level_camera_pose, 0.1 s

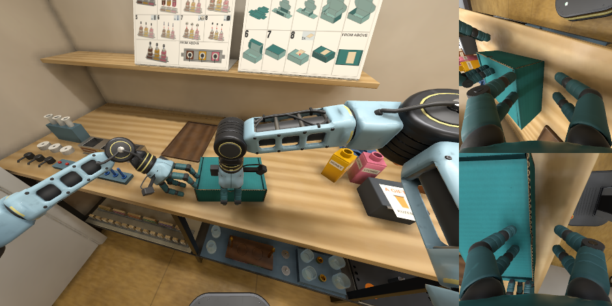R 4 413 271, 0 100 9, -1 9 -100, 57, tips 18 -37 131, 19 36 131, -19 37 131, -19 -36 131. L -142 436 309, 69 73 1, -73 69 0, 58, tips 19 37 131, 19 -37 131, -19 -37 131, -19 37 131. Base. Head 0 43. Camera 496, 0 68 73, 100 0 0
R501603318500600509499509400057t500500500i500500500m500500500r500500500 L465609327569573501427569500058t500500500i500500500m500500500r500500500 B500500500 E500500

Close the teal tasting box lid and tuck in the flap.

R502602318500600509497509400054t500506500i500494500m500494500r500507500 L465611327567575500425567500043t500502500i500517499m500513499r500501499
